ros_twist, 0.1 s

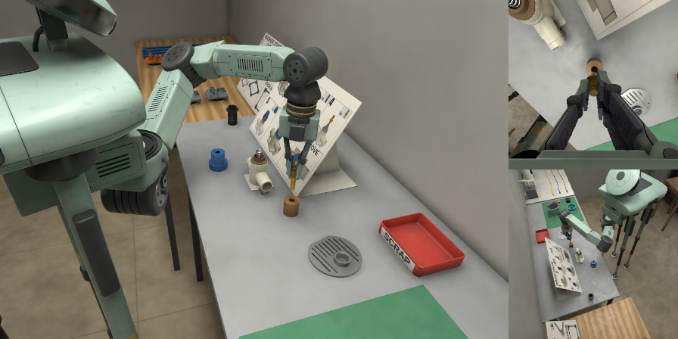R 565 -124 138, 0 1 -100, 65 -76 -1, 10. Base. Camera 58 -619 611, 51 65 -56, 80 -60 2

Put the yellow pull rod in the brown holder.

twist: {linear: {x: 0.000, y: -0.005, z: -0.058}, angular: {x: 0.00, y: 0.00, z: 0.00}}
gripper: {position: 0.006}
cmd_vel: {linear: {x: 0.000, y: 0.000}, angular: {z: 0.00}}
